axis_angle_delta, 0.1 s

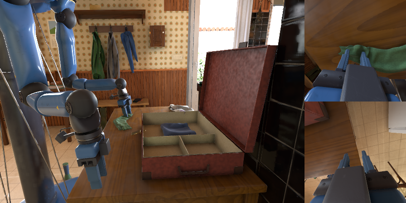R 382 -461 59, 9 -1 -100, -5 -100 0, 40. L 402 240 24, 13 22 -97, -47 -84 -25, 36. Base. Camera 518 -887 388, 5 97 -24, 100 -6 -2

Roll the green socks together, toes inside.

right position: 0.0 0.0 0.0
left position: 0.3 0.5 0.0; rotation: 0.49 -0.83 -0.26 0.1
base: 0.0 0.0 0.0
